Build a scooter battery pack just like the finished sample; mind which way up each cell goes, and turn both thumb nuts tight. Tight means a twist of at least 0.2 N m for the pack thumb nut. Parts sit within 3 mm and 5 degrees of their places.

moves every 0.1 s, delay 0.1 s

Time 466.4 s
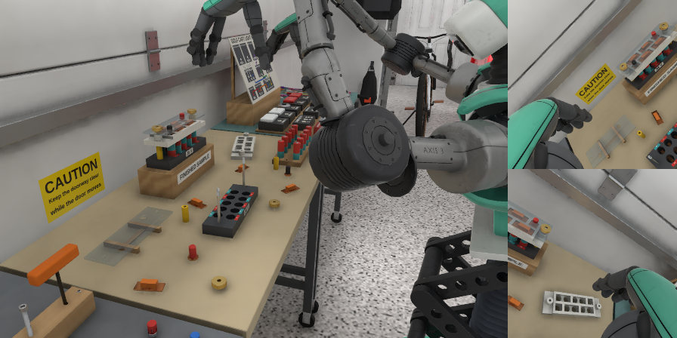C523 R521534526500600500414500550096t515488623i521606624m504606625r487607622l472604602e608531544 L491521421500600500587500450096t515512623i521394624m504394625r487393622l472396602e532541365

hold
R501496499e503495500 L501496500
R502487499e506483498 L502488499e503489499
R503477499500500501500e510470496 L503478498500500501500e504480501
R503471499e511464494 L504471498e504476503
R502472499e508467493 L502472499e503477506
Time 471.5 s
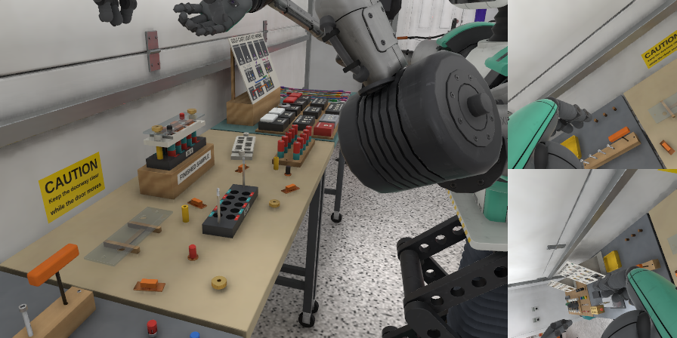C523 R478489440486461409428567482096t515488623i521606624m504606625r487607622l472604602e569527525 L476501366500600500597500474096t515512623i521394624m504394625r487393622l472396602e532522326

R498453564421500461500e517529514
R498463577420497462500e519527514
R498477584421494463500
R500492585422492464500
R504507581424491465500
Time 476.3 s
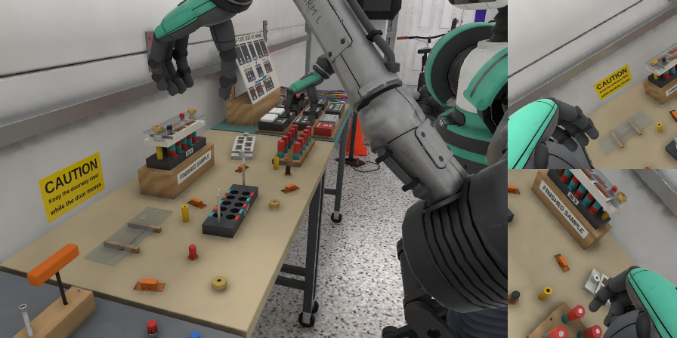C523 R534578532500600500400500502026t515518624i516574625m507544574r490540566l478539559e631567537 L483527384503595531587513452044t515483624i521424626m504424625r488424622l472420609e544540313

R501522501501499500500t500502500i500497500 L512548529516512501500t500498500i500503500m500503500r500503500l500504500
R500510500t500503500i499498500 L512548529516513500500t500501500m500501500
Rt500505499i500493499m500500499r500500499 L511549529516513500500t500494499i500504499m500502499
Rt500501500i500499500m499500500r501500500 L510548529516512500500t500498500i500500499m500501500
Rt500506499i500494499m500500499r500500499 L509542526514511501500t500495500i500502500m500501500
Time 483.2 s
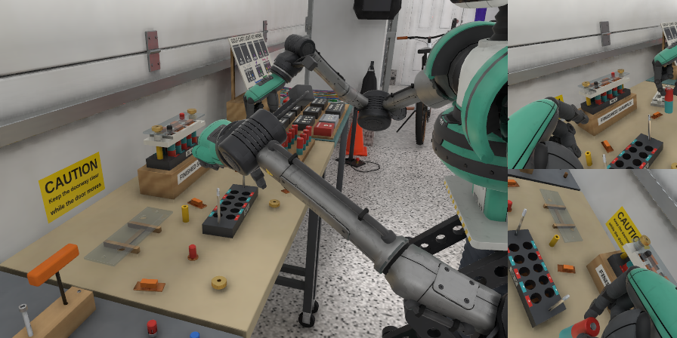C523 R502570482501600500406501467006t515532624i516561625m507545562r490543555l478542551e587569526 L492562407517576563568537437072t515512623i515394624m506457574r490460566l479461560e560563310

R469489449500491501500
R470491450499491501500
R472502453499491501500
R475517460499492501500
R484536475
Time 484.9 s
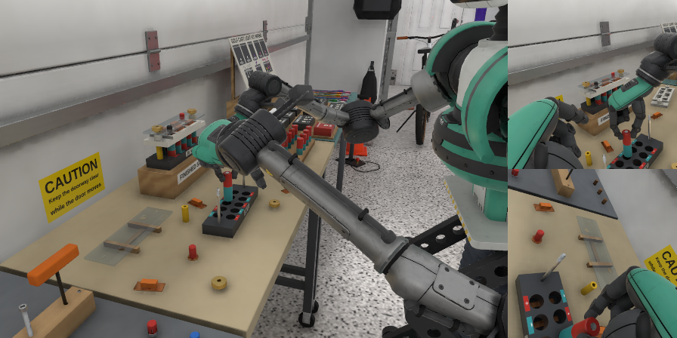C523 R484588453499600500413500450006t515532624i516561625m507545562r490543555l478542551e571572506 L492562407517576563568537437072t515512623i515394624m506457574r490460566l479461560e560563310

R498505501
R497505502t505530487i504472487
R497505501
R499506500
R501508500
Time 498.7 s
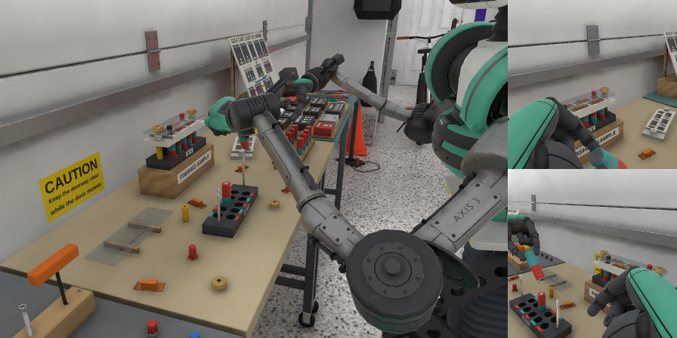C523 R522567510481574436408463485017t515525624i515570626m506543574r490540566l479538559e626579529 L492562453516574565571537441007t515469624i516439626m507455562r490457556l478458551e538570337

R514511529520501494500 L496504509479499505500
R514511529520501493500 L497504510480499505500
R514510529520500493500 L496505509480499505500
R514511528519500494500 L496506509480499504500
R514511528519501494500 L496505509480499505500
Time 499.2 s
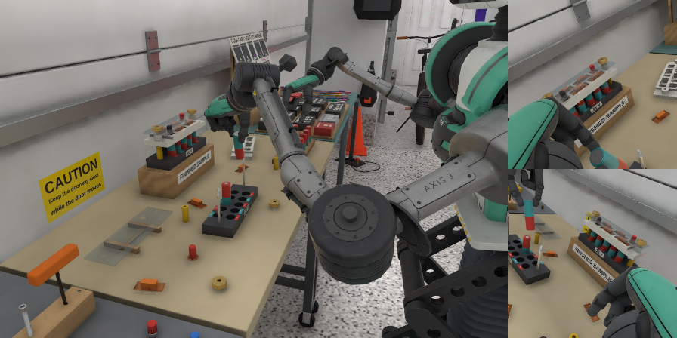C523 R529574526489593465405480476017t515525624i515570626m506543574r490540566l479539560e631570535 L489566457508593536570520432007t515469624i516439626m507455562r490457556l478458551e529562348

R514512529520501494500 L496505509480499505500
R514512529520501493500 L496508509480499505500
R513514527518501494500 L496514509481499504500
R509518519513501496500 L498531506487499503500
R505521510507500498500e507500498 L499545503494500502500
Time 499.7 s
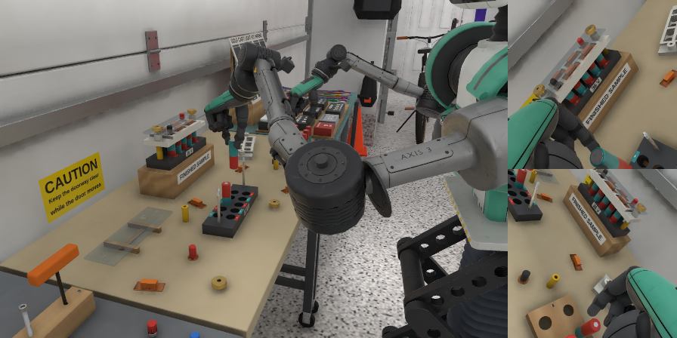C523 R537581541499600496403498474017t515525624i515570626m506543574r490540566l479539560e636563538 L487571460501600503571501429007t516469624i516439626m507455562r490457556l478458551e523553362

R501514502503500499500 L500546500t502484495i502516494
R500505500 L500533499t502485496i502515495
R500500499 L501517499500500500500
L501507500
hold
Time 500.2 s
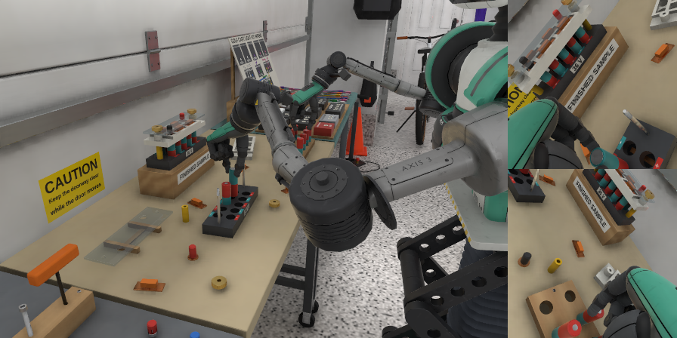C523 R537586543500600500403500474017t515525624i515570626m506543574r490540566l479539560e638563537 L487588460500600500570500429007t516469624i515439626m507455562r490457556l478458551e525559363

hold
hold
R498505499 L497499499501500499500
R497512499 L494500499502500498500
R496518499500499500500 L494503499
R497520498 L496505499
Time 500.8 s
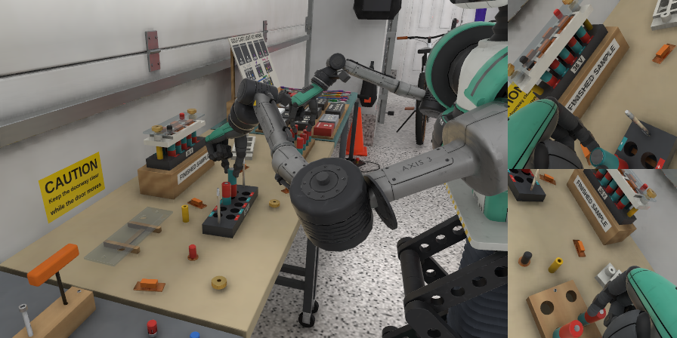C523 R536588542500600500403500474017t515525624i515570626m506543574r490540566l479539560e638564537 L486588460501600501571500429007t516469624i515439626m507455562r490457556l478458551e525559363

R498518499 L497505499
R500515499 L497505499
L499507500
L501509501e500501498
R500500500 L502509501e501501498
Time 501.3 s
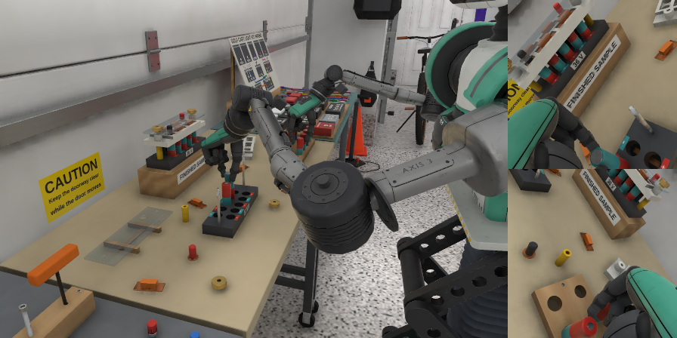C523 R536596542500600500404500474017t515525624i515570626m506543574r490540566l479539560e638566536 L484592460502600501570500429007t516469624i515439626m507455562r490457556l478458551e526560362

L501508500
L501505500
hold
Lt501482494i503517494
Lt502479493i504520493
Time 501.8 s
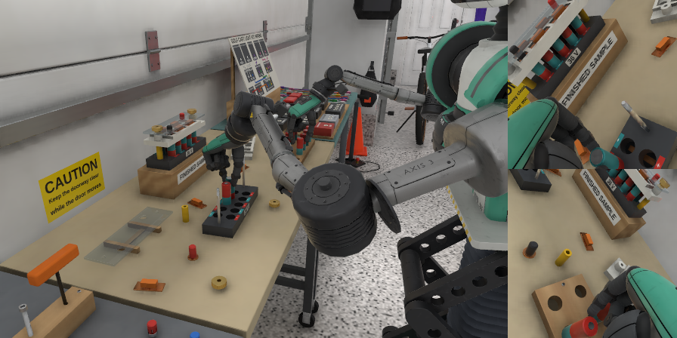C523 R536596542500600500404500474017t515525624i515570626m506543574r490540566l479539560e638566535 L485594460502600502570500429007t516469624i515439626m507455562r490457556l478458551e526561362

Lt502476492i504523491
Rt500504500i500494500 Lt501488496i501512496
R500501500 L500501500t500501500i499500500
Rt500504500i500494500 L500500500i500499500
Rt500504500i501494500 Lt501502500i500498500
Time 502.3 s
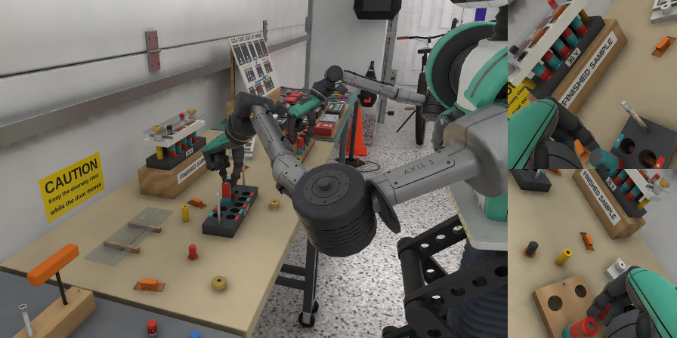C523 R536596542500600500404500474012t515527624i515566626m506543574r490540566l479539560e638566535 L484594460502600502570500429008t515470624i515439626m507455562r490457556l478458551e526561362

Ri501494500 L500493499t501502500i500498500
Rt500504500i500498500 L500483499t501502500i500497500
Rt500509497i501489496m500500499r500500499l500500499 L501475489504500499500t500507500i500491500m500501504r500501504l501502502
R501500500t502520493i504479491m500500497r500500497l500500497 L504473472510501498500t500506500l501503503
Rt503528488i506471486l501500497 L506475455515501497500t499504500m500501508r500502507l500502505
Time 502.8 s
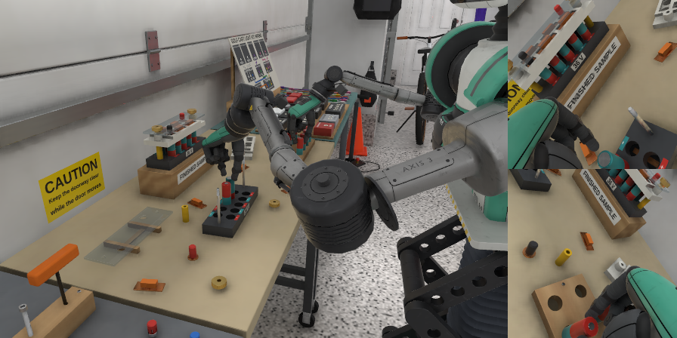C523 R536596542500600500404500474008t515530624i515562626m506543574r490540566l479539560e638566535 L485588459502600503570501429014t516474624i515434626m507455563r490458556l478459551e525559361

Ri505473487m500500497r500500497 L507475448517502496500m500501507
R500494499t504528489i504472487m500500497r500500497l501501498 L508476446518503496500m500500506r500500504l500500503
R500485500m500500497l500500498 L507476446518503496500m500500504r500500502e531494436
R500474500m500500497r500500497l500500498 L507478446518502496500r500500502l501500502e535489439
R499464499m500500497r500500497l500500498 L507478446518502495500e539484443
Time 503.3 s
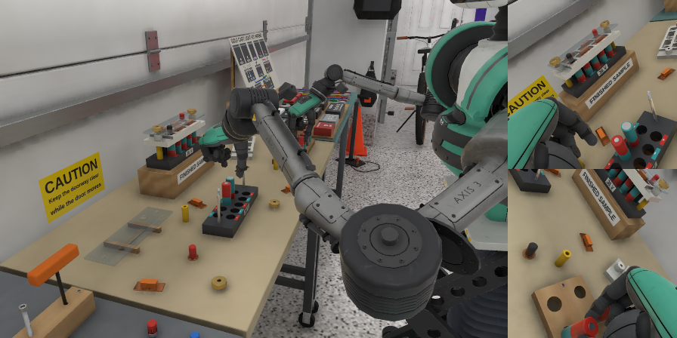C523 R536594542500600500404500474006t515531624i516560625m506544569r490540561l479540556e638566536 L488576436508595531568517429021t515478624i515428626m507456573r490459564l478461557e536560331

R494464488 L507478447519502495500r500500502l500500502
R484471471500498500500i505473487m500500497r500501498l500501498 L507477448519503496500
R477483456500497499500 L506481454516502496500l500500501
R474489450500496500500m500500497r499501498l500501498 L504485464512502497500
R473493448500496500500 L502490477508501498500
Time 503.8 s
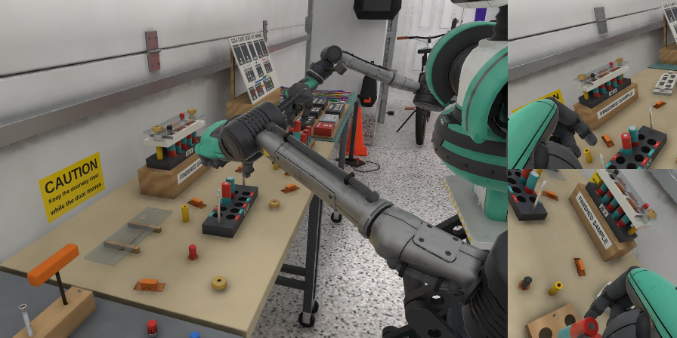C523 R530580532500600500404500471006t515531624i517560625m507544565r491541558l479541553e632557541 L492565412514581557568534435021t515478624i515428626m507457574r490459566l478461559e556550306

R472494448500496501500 L500495489
R472494448500496501500m500501499r500502499l500501499
R472494447499496501500
R472493447499496501500
R472493447500497500500
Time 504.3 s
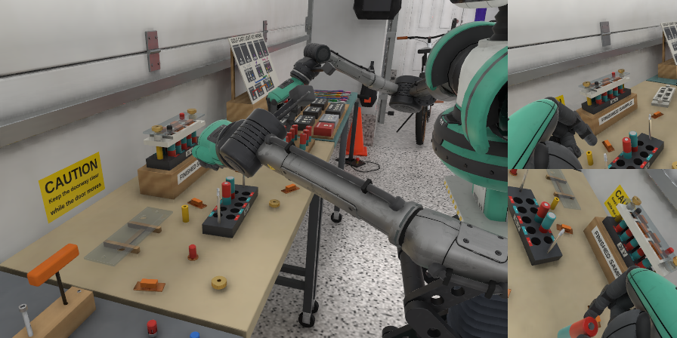C523 R517577507501600500406501465007t515531624i517560625m507545563r490542556l478542551e613561540 L492562406516576562568537437021t515478624i515428626m507457574r490459566l478461559e560546303

R472493447500497500500
R472493447500496501500
R473493448500496501500
R473493448500496501500
R473494448499497501500
